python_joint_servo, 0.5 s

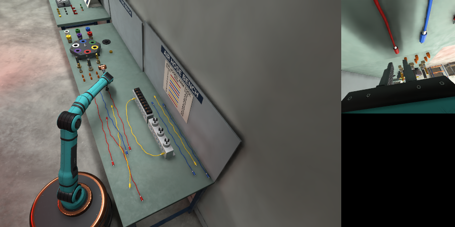R joints -38 23 81 36 47 -58, 740 652 61, 15 66 -74, -98 21 -1, 26. Base. Camera 204 -811 1450, 45 45 -77, 78 -62 9
arm.servo_j([-0.664, 0.402, 1.411, 0.623, 0.816, -1.011])
arm.gripper.move(0.026)
base.move(0.000, 0.000, 0.000)

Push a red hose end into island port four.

arm.servo_j([-0.665, 0.405, 1.425, 0.634, 0.801, -1.023])
